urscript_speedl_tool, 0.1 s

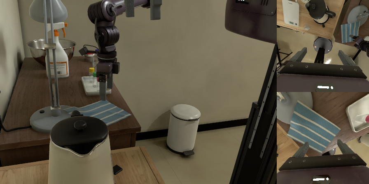R -94 370 818, 1 100 0, 11 0 99, 99. L 11 57 570, 10 99 -5, -46 9 88, 110. Camera 453, 3 41 91, 100 -7 0

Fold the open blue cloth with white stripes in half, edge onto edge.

speedl(in_tool([0.049, -0.118, 0.085, -0.02, 0.00, 0.13]), a=5) # right
rq_move(26) # right
speedl(in_tool([0.000, 0.000, 0.000, 0.00, 0.00, 0.00]), a=5) # left
rq_move(0) # left
